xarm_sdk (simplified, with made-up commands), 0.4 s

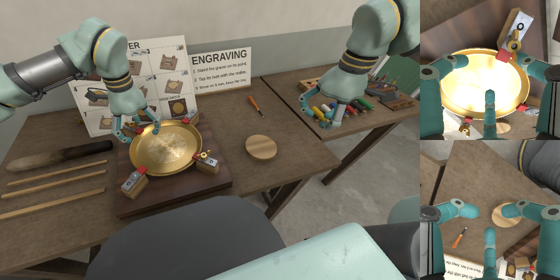R 350 -421 963, 0 1 -100, -6 100 1, 36, tips 0 -26 132, 23 13 133, -22 13 132. L 510 68 917, 1 0 -100, 99 15 1, 75, tips 0 49 148, 38 -22 146, -38 -22 146. Base. Head -17 49. Camera 100 -26 1288, 63 -19 -76, -30 -95 0
right.set_servo_cartesian([350.5, -421.1, 963.0, 179.7, 0.0, -176.7])
right.set_gripper_position(214)
right.move_thumb(0.0, -25.7, 132.4)
right.move_index(22.6, 13.1, 132.9)
right.move_middle(-22.3, 12.9, 132.3)
left.set_servo_cartesian([509.8, 68.2, 917.1, 179.5, -0.2, 98.4])
left.set_gripper_position(448)
left.move_thumb(0.0, 49.0, 147.5)
left.move_index(37.7, -21.7, 146.4)
left.move_middle(-37.9, -21.8, 146.4)
base.move(0.0, 0.0, 0.0)
head.move(-17.3, 48.8)

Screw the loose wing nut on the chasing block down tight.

right.set_servo_cartesian([350.2, -420.7, 963.3, 179.7, 0.1, -176.7])
right.set_gripper_position(216)
right.move_index(22.5, 13.1, 132.9)
right.move_middle(-22.4, 12.9, 132.2)
left.set_servo_cartesian([496.4, 99.4, 916.9, 180.0, -0.1, 100.6])
left.set_gripper_position(422)
left.move_thumb(0.0, 42.4, 146.0)
left.move_index(38.6, -22.1, 145.9)
left.move_middle(-37.9, -21.7, 145.6)
base.move(-0.1, -0.1, 0.0)
head.move(-17.2, 48.8)
